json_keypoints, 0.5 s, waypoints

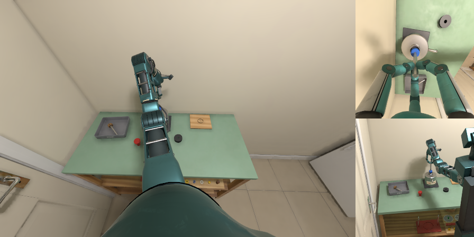R 689 68 262, 0 0 -100, -89 46 0, 5, tips 0 -9 151, 10 6 150, -10 6 150. Base. Camera 108 -7 714, 66 -6 -75, -9 -100 0
{"arm": {"points": [689.6, 67.8, 382.0, 700.2, 62.4, 262.0, 678.3, 73.7, 262.1], "thumb": [0.0, -9.0, 150.7], "index": [9.9, 5.7, 150.5], "middle": [-9.9, 5.7, 150.5]}, "base": [0.0, 0.0, 0.000]}

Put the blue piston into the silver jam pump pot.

{"arm": {"points": [690.0, 67.4, 361.6, 713.8, 55.1, 241.5, 665.6, 80.1, 241.7], "thumb": [0.0, 18.9, 130.6], "index": [-26.1, -13.3, 117.5], "middle": [25.1, -13.3, 118.5]}}
